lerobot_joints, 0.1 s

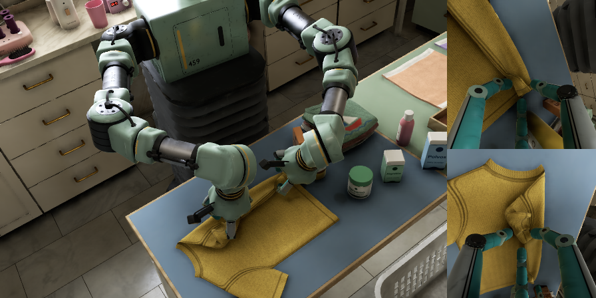R joints 96 23 -99 66 -116 121 22, 561 -174 886, -24 -3 -97, -91 36 22, 36, tips 0 -26 147, 22 13 147, -22 13 146. L joints 93 4 -107 53 -92 119 -165, 499 17 860, -52 -8 -85, -84 -15 53, 36, tips 0 26 147, 23 -13 147, -23 -13 147. Torso joints 276. Base. Camera 1143 -354 1704, -68 23 -70, 43 89 -12
{"right_j1.pos": 96.0, "right_j2.pos": 22.7, "right_j3.pos": -99.0, "right_j4.pos": 65.5, "right_j5.pos": -115.8, "right_j6.pos": 121.0, "right_j7.pos": 22.0, "right_grip.pos": 25, "right_thumb_x.pos": 0.0, "right_thumb_y.pos": -25.9, "right_thumb_z.pos": 146.7, "right_index_x.pos": 22.5, "right_index_y.pos": 13.3, "right_index_z.pos": 146.8, "right_middle_x.pos": -22.2, "right_middle_y.pos": 13.3, "right_middle_z.pos": 146.5, "left_j1.pos": 93.2, "left_j2.pos": 4.4, "left_j3.pos": -107.3, "left_j4.pos": 52.6, "left_j5.pos": -91.6, "left_j6.pos": 119.5, "left_j7.pos": -165.3, "left_grip.pos": 26, "left_thumb_x.pos": 0.0, "left_thumb_y.pos": 26.0, "left_thumb_z.pos": 146.8, "left_index_x.pos": 23.0, "left_index_y.pos": -13.0, "left_index_z.pos": 146.7, "left_middle_x.pos": -22.9, "left_middle_y.pos": -12.7, "left_middle_z.pos": 146.6, "t1.pos": 276.4, "forward.pos": 0.0, "left.pos": 0.0, "turn_left.pos": 0.0}

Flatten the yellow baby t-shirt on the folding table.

{"right_j1.pos": 95.5, "right_j2.pos": 22.8, "right_j3.pos": -97.3, "right_j4.pos": 65.3, "right_j5.pos": -117.1, "right_j6.pos": 118.4, "right_j7.pos": 26.2, "right_grip.pos": 25, "right_thumb_x.pos": 0.0, "right_thumb_y.pos": -26.7, "right_thumb_z.pos": 146.4, "right_index_x.pos": 23.0, "right_index_y.pos": 13.0, "right_index_z.pos": 147.0, "right_middle_x.pos": -22.1, "right_middle_y.pos": 13.3, "right_middle_z.pos": 146.5, "left_j1.pos": 94.7, "left_j2.pos": 5.8, "left_j3.pos": -105.9, "left_j4.pos": 55.9, "left_j5.pos": -92.8, "left_j6.pos": 115.8, "left_j7.pos": -157.1, "left_grip.pos": 26, "left_thumb_x.pos": 0.0, "left_thumb_y.pos": 25.8, "left_thumb_z.pos": 146.8, "left_index_x.pos": 22.9, "left_index_y.pos": -12.8, "left_index_z.pos": 146.7, "left_middle_x.pos": -22.8, "left_middle_y.pos": -12.5, "left_middle_z.pos": 146.7, "t1.pos": 276.4, "forward.pos": 0.0, "left.pos": 0.0, "turn_left.pos": 0.0}
